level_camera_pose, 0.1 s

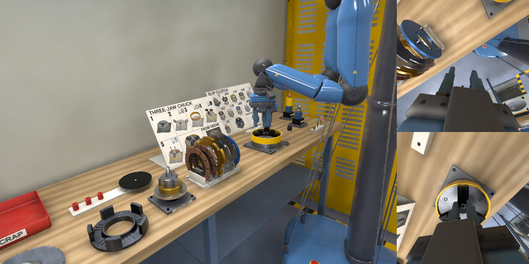R 343 422 1280, 0 100 0, 99 0 -11, 19. L 239 315 974, -1 100 0, 100 1 -5, 38. Base. Camera 533, -2 33 95, 100 7 0
R586605570500600500599500489019 L560579493499600500600501495038 B500500500

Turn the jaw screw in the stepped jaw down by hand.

R586605570500600500592500539019
